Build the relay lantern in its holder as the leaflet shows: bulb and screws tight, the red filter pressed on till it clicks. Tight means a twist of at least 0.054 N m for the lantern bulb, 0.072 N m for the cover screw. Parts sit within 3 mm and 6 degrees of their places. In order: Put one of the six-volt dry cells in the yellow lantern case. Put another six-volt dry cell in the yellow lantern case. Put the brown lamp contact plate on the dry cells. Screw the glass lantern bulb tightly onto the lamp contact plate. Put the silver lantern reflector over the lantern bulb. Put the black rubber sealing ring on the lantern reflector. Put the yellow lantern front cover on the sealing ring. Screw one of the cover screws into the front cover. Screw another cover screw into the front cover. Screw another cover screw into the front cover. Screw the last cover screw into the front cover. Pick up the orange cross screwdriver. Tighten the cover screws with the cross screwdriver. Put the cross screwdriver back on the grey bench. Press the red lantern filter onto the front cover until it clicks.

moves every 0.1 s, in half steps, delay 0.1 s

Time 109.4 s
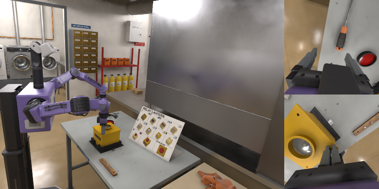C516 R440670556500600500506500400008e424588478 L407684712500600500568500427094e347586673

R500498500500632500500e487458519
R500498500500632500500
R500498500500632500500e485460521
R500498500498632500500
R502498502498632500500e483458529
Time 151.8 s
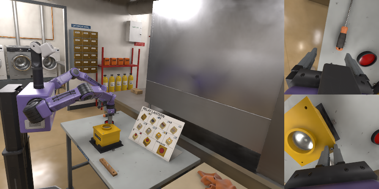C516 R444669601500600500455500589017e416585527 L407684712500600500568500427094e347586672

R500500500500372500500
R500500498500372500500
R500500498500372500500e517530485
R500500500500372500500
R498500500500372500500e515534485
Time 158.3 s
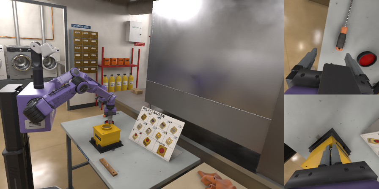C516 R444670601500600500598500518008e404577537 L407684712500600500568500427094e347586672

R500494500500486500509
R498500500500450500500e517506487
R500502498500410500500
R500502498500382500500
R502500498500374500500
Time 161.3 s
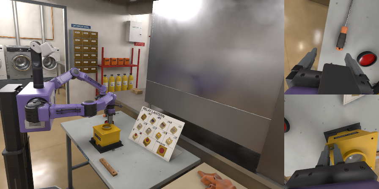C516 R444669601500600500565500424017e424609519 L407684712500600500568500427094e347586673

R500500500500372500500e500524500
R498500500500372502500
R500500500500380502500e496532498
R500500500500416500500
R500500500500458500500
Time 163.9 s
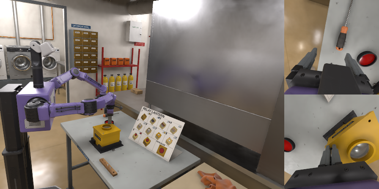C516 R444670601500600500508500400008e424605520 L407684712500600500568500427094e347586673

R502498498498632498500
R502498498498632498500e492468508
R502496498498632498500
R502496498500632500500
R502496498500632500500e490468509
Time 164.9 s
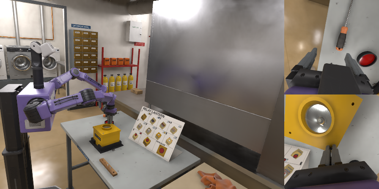C516 R444670601500600500408500539008e420591524 L407684712500600500568500427094e347586673

R500496498500630498500e481470515
R500496498500630500500
R498494498500632500500
R498494500500632500500
R498494500500630498500e475474521
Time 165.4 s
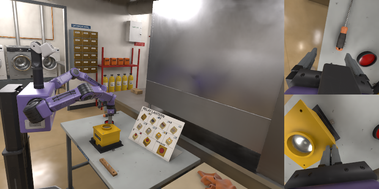C516 R444670601500600500485500599008e415585528 L407684712500600500568500427094e347586673

R500494500500616498500
R500494500500600498500
R500494500500588500500
R500494500500584500500
R500494500500584500500
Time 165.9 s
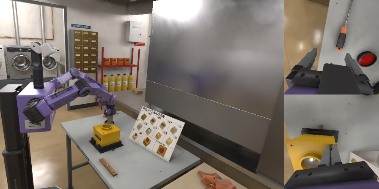C516 R444670600500600499563501577008e410580532 L407684712500600500568500427094e347586673

R500494500500584498500e483488513
R500494502500584498500
R500494502500580498500
R500494502502556498500
hold
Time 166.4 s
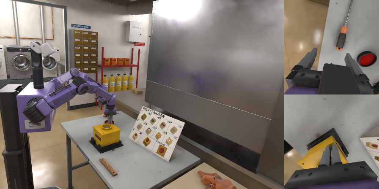C516 R444670600500600499597501525008e406578536 L407684712500600500568500427094e347586673

hold
R500494502500500500500
hold
hold
R498500500500500500500
hold
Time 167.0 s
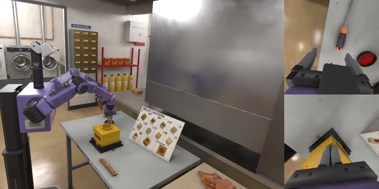C516 R444670600500600499598500518008e405577537 L407684712500600500568500427094e347586673

hold
hold
R500500500500500500518
hold
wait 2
R500498498500498500500
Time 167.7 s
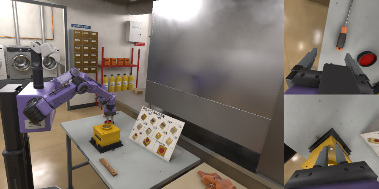C516 R444670601500600499599500517026e405577537 L407684712500600500568500427094e347586673

R500470494500484500500
R503436488502466500500
R506424458500436500500
R512434422500408500500e522446411
R515456391500390502500e536454386
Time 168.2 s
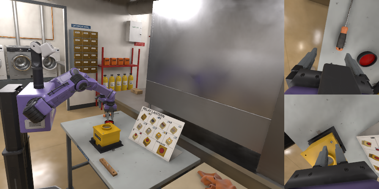C516 R445660597501600500591500542026e405572532 L407684712500600500568500427094e347586673

R518474377500382502500e540468372
R518496371498380502500e541484370
R518512371498380500500e541502368
R518528373498380500500e538520372
R516542377498382502500e534536376
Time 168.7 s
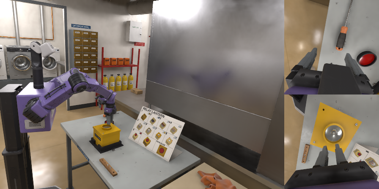C516 R449657570501600500523500597026e413565505 L407684712500600500568500427094e347586673

R516554379498382502500e530550379
R516558381498382502500e524560381
R516558381498380500500
R516558383498380500500
R516558383498382500500e493568392
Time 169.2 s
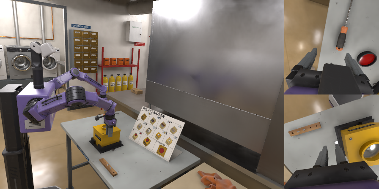C516 R452668543500600500436500577026e419576477 L407684712500600500568500427094e347586673

R516558383498382500500e485572395
R518558383500382500500e477572403
R516556385500382500500e468568410
R513550397498394500500e468558426
R510542412498412500500
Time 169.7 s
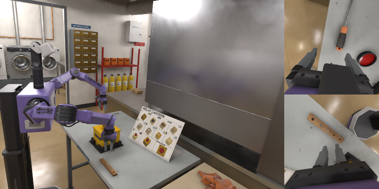C516 R456681517500600501400500496026e415591454 L407684712500600500568500427094e347586673

R507528444498442500500
hold
R502502494
R500500500500498500500
hold
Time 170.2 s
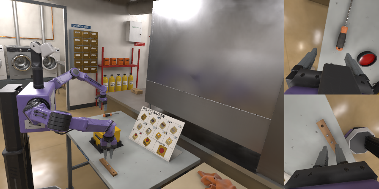C516 R457686508500600500407500464026e411597446 L407684712500600500568500427094e347586673

hold
hold
R500528500
R500554500
R500572500
R502566500
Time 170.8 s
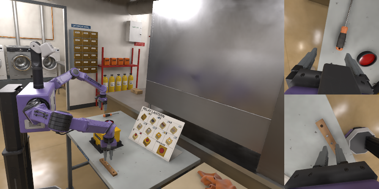C516 R457690508500600500407500463026e412599447 L407684712500600500568500427094e347586673

R500542500
R500518500
hold
R500500500
hold
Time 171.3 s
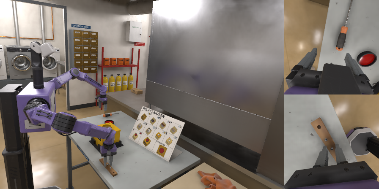C516 R458699508500600500407500463026e414601450 L407684712500600500568500427094e347586673

hold
hold
R500498500500500500474
hold
hold
R500500500
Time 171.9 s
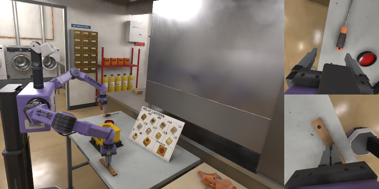C516 R458699508500600500407500463008e414601450 L407684712500600500568500427094e347586673

R500494500
R498464502500498500500e491492490
R498430504500490500500e481486479
R491400520500456500500
R482388535500418500500
R469392559500390502500
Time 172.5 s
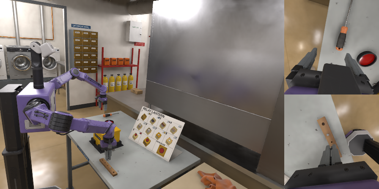C516 R457686509501600500413501450008e412599447 L407684712500600500568500427094e347586673

R460404574498382502500e509472520
R453416590498380502500e520474535
R449428598500380502500
R447440603500380502500
R443452607502380502500
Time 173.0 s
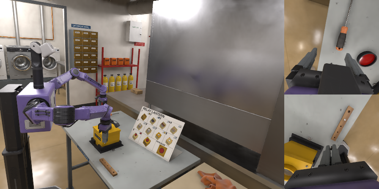C516 R448666527500600499487499401008e414592452 L407684712500600500568500427094e347586673

R442464611502380500500e536488572
R440474613502380500500e538500580
R440482615502382500500e538504588
R440486615502382502500e533506594
R438486615502382502500e529510600
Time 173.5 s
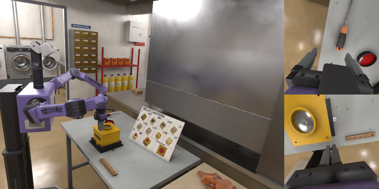C516 R435659552500600499571499430008e422589469 L407684712500600500568500427094e347586673

R438488615502380500500e525520603
R438494615502380500500e521528607
R444504609502384500500e515536605
R460530580502402502500e512550577
R478550545502426502500e510558543
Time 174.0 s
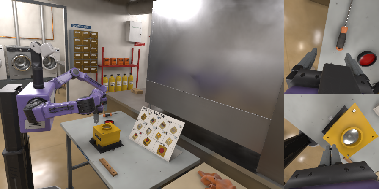C516 R421658577500600499599500514008e427593492 L407684712500600500568500427094e347586673

R491546516502456500500
R500526502
hold
hold
hold
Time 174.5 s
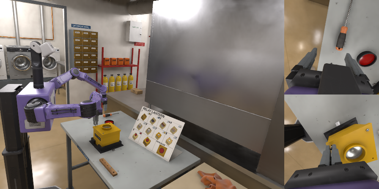C516 R420664581500600500592500540008e428601498 L407684712500600500568500427094e347586673

hold
hold
hold
hold
hold
hold
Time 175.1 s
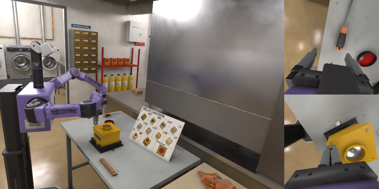C516 R420664581500600500592500540008e428601498 L407684712500600500568500427094e347586673

R500502498
R500506498
R500510498
R500514500
R500514500
R500514500
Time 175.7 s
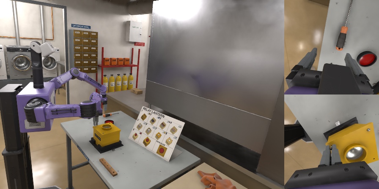C516 R420666581500600500592500540008e429601498 L407684712500600500568500427094e347586673

R500512500
R500514498
R500514498
hold
R500500500
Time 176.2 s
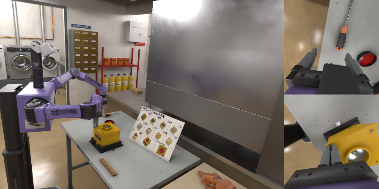C516 R420669581500600500592500540008e429603498 L407684712500600500568500427094e347586673

hold
hold
hold
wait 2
R500500498500546500500
R500500500500592500500e496468506
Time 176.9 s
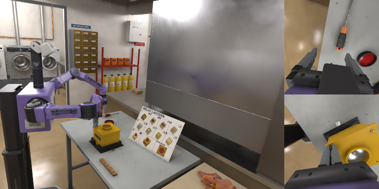C516 R420669581500600500592500540008e429603498 L407684712500600500568500427094e347586673

R502500500498624500500
R502500500498630500500e491454512
R502500500500632500500
R502500500500632498500e490456507
R502500500500634498500
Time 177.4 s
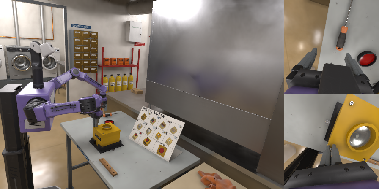C516 R420669581499600500591500458008e427594500 L407684712500600500568500427094e347586673

R502500500498632498500e485454513
R502500500500632500500
R502500500500632500500
R502500500500634498500e477450519
R502500500498634498500
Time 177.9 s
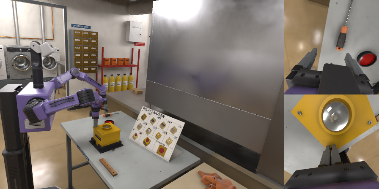C516 R420669581499600500510500401008e424583503 L407684712500600500568500427094e347586673

R502500500498634500500
R502500500498632500500e469450524
R502500500500632500500
R502500500500632498500e465454528
R502500500500632498500
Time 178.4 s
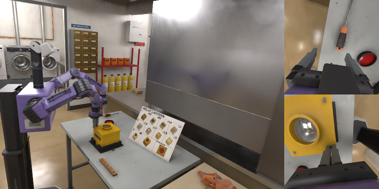C516 R420669581499600500420500440008e417572508 L407684712500600500568500427094e347586673

R502500500498632500500
R502500500500634500500
R502498500500634500500e450462538
R502498500500632498500
R502498500498632498500
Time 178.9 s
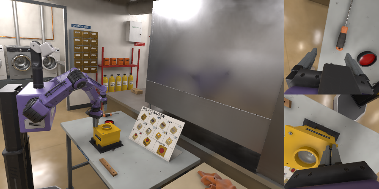C516 R419669581499600500408499539008e407562516 L407684712500600500568500427094e347586673

R502498500498632500500
R502498502500632500500e446478541
R502498502500632498500
R502498502500632498500e458488530
R502498500500634498500e479494515
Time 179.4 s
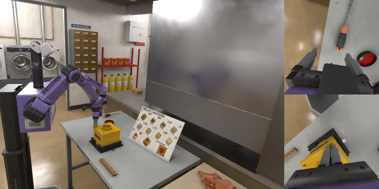C516 R419669581499600500485500599008e395557525 L407684712500600500568500427094e347586673

R502498500500634498500e494498504
R502498500500632500500e496498502
R502498500500632500500e492498506
R502498500500632500500e488498509
R502498500500624498500e492498506
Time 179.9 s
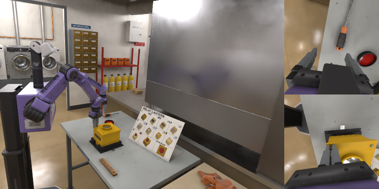C516 R419670581499600500577501563008e392556527 L407684712500600500568500427094e347586673

R502498500500586498500
R502498500500544498500
hold
hold
R502498500500498500500
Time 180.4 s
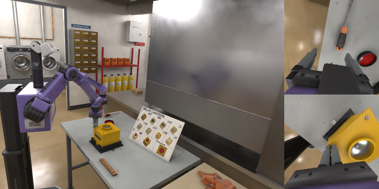C516 R420670581500600500600500508008e391556528 L407684712500600500568500427094e347586673

hold
R500500500500500500500
hold
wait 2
R500500500500500500500
hold
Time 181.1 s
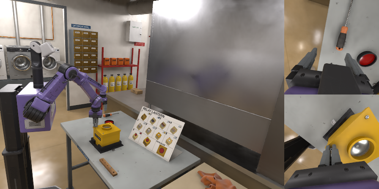C516 R420670581500600500600500507008e391556529 L407684712500600500568500427094e347586673

hold
hold
R500500500500496500514
R500500500500492500509
R500500500500482500500
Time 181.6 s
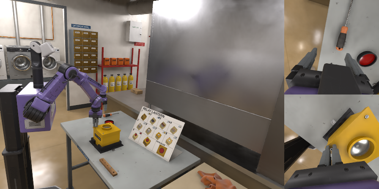C516 R420670581500600500600500507022e390556529 L407684712500600500568500427094e347586673

R498500500500446500500
R498500500500406500500
R498500500500378500500e552516463
R500500500500370500500
R502500498500368500500
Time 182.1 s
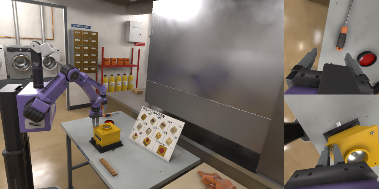C516 R419670581500600500585500553017e396557525 L407684712500600500568500427094e347586673

R502500498500368500500e558528459
R500500500500368500500
R500500500500368500500e556538459
R500500500500368500500
R500500500500370500500e548546462
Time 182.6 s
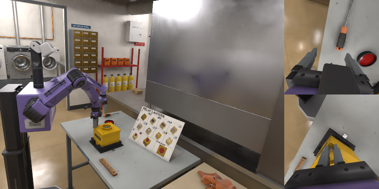C516 R420669581500600500498500600017e408563515 L407684712500600500568500427094e347586673

R500500500500370500500
R500500498500370500500e542550468
R500500498500368500500
R500502498500368500500e535552474
R500502500500368500500
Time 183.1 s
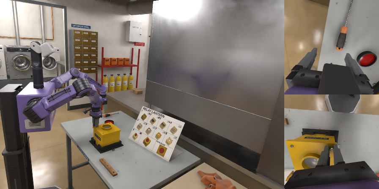C516 R420669581500600500414500551017e418573507 L407684712500600500568500427094e347586673

R500500500500368500500e529552477
R500500500500368500500
R498500500500368500500e523552481
R498500500500368500500
R500500500500368500500e519552483
